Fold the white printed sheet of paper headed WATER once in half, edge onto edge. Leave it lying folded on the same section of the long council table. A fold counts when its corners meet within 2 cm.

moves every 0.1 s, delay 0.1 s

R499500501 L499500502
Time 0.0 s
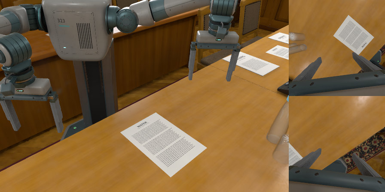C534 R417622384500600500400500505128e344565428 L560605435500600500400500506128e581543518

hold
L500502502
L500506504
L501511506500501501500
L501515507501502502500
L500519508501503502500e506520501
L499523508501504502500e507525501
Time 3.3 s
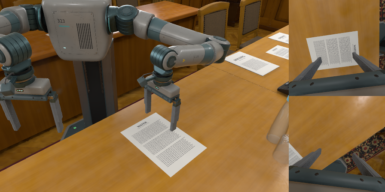C534 R417622384500600500400500505128e344565428 L515644422500600500434500575128e575595480

hold
hold
L499500502
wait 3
R492500504500495500492 L499507501500500500496
R484499506500490500478 L499513501500500500489
R475498509500484500500 L499520501
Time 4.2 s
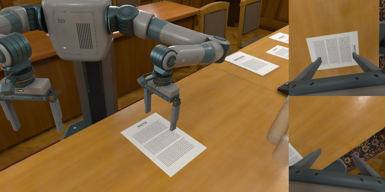C534 R416622385500600500400500504119e343565428 L515645422500600500434500575126e575595481

R470498511500481500487 L499523501500500500493
R467498512500479500500 L499525501
R466498512500478500487 L499526501499500500494
R466498512500478500500 L499525501
R467498511500479500492 L499524501499501499496
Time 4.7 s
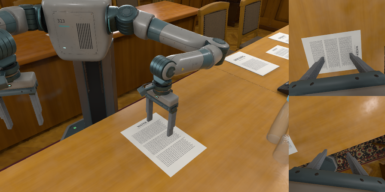C534 R404621389500600499403500475080e330566431 L515655422500600500434499575104e575598482

R471498510501481500500 L499521501
R476498509501484500500 L499518501500500500500
R485499506 L499511501
R492500503500496500500
hold
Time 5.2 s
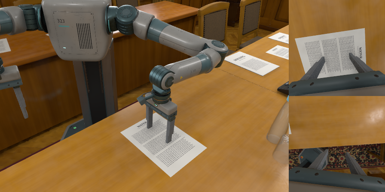C534 R392619392500600500413500450072e319567435 L515664423500600500434500575100e575601483

hold
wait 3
R499501502
R498501503
hold
hold
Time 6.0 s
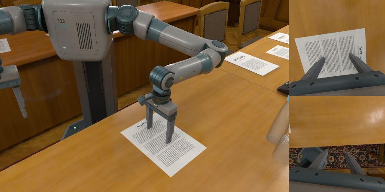C534 R392620393500600500414500449072e318567435 L515664423500600500434500575100e575601483

hold
hold
L500503502
L499508503
L499512504
L499513503
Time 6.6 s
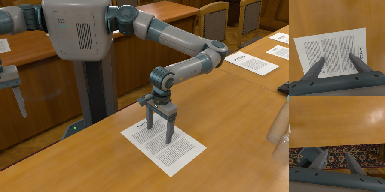C534 R391620393500600500414500449072e318567435 L515665423500600500434500575100e575601483

L500512502
L500510501
L499507500
hold
R500501500 L493505501
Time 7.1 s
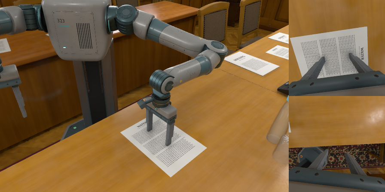C534 R391619393500600500414500449072e318567435 L515668423500600500434500575100e575602484

L483504501
L469503501
L458503501
L452503501
L450503501
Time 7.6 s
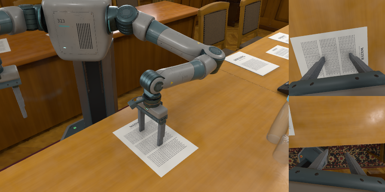C534 R391620393500600500414500449072e318567435 L505668423500600500434500575100e571606478

L450503501
L450503502
L449503502
L449503501
L449503501
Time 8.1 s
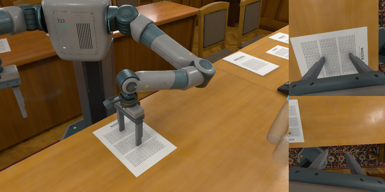C534 R392620393500600500414500449072e318567435 L483668423500600500434500575100e559615464

L449503501
L449503501500499500500
L450503502
L453503502
L459503501
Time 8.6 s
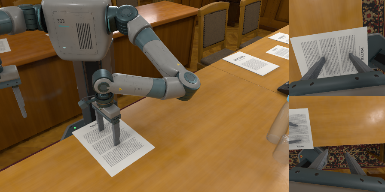C534 R391620393500600500414500449072e318567435 L461668423500600500433500574100e541621450

L469503501
hold
L493503502
hold
hold
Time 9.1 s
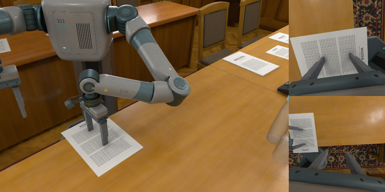C534 R391620393500600500414500449072e318567435 L452668423500600500433500574100e531624444

hold
L498490502499500499497e499486492
L495482506497500498490e496474485
L487481514493500494491e484467475
L480490523489500489488e466468468
L474496529486500486500e448469463
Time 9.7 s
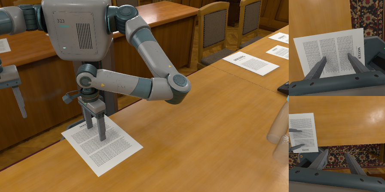C534 R391620393500600500414500449072e318567435 L450664425503600496433505574088e529618440

L473499530484500485489e434469463
L473500530484500485500e424471466
L473500531484500486490e414467470
L473500531485500486500e404461476
L474500530485500486493e398456484
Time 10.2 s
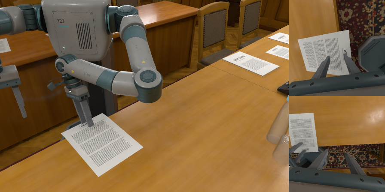C534 R391620393500600500414500449072e318567435 L438663438524593473438537569057e499605424

L477500526487500487500e404459494
L482500522489499489500e420466501
L489500514493499494500e451480504
Le479490503
hold
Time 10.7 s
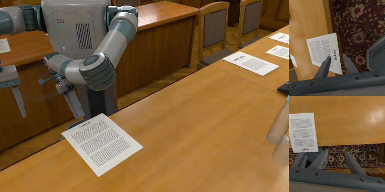C534 R391620393500600500414500449072e318567435 L428662449540580455447561559050e459590422

hold
hold
L500501501
hold
L501502501
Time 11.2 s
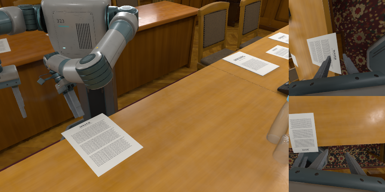C534 R391620393500600500414500449072e318567435 L428663449541579455447561559050e458590422

L502502501
hold
hold
hold
L505507496e505489498
L510514491e508483497
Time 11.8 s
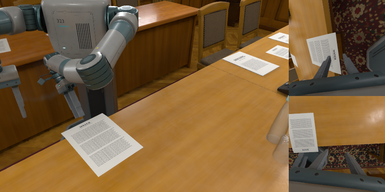C534 R391620393500600500414500449072e318567435 L428663449541580455446561559050e459590422

L514517488e508477497
L514517488e505474498
L512516488e504474498
L510514490500500500497e501477499
L506505495e500482500
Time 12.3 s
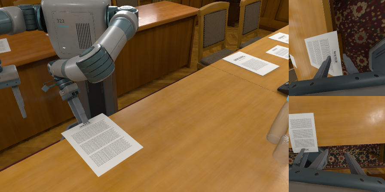C534 R391620393500600500414500449072e318567435 L433669444541579455447561559050e460582421

L502496500500500500483e500485500
L499491504e500488500
L498489505501500500490e501488500
L497488504500500500482e497484501
L497489504500500500480e494480502
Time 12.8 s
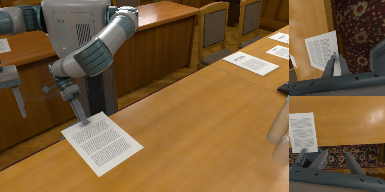C534 R391620393500600500414500449072e318567435 L434668443541579455447561559020e459576421

L498492503e497483501
L500494502e500488501
hold
hold
hold
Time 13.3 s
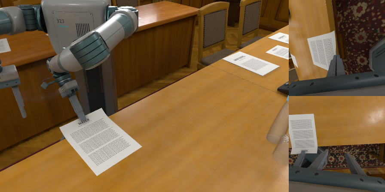C534 R391620393500600500414500449072e318567435 L433664444541580455447561559001e457571422

hold
hold
L501494500503500503500
L503488498507500507500
L505481496512500511500
L506478495515500513500
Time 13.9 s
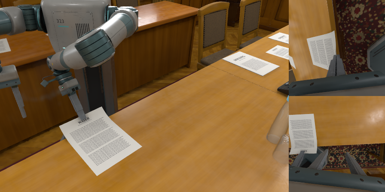C534 R391620393500600500414500449072e318567435 L433662444537584459444555562001e462569421

L507477494516500514500
L507477494516500515500
L508479493515500515500
L508480492515500515500
L509482492516500515500
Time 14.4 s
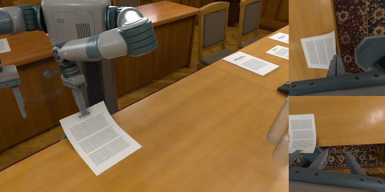C534 R391620393500600500414500449072e318567435 L437651441517597482435525572001e495560422

L509484491516500515500
L509486491516500515500
L509487490516500514500
L510487490516500514500
L510488489516499514500
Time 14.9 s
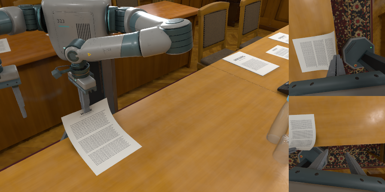C534 R391620393500600500414500449072e318567435 L441644436495600507434492574001e525562431

L511489488515499515500
L512490487516500515500e533518519
L513492487516500515500e527517517
L513493486516500514500e522520514
L514496485515500514500e516521511
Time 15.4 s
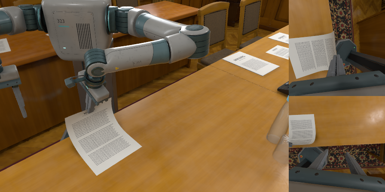C534 R391620393500600500414500449072e318567435 L446639430473591531439459568001e542570440

L515499484515500514500
L516502483516500515500
L517505481516500515500
L519509480516500514500
L519511479515500514500
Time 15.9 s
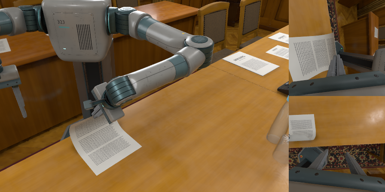C534 R391619393500600500414500449072e318567435 L453639423456575549450434556001e548581444

L518512481513500512500
L515511484511500510500
L509508491507500506500
L504504496
hold
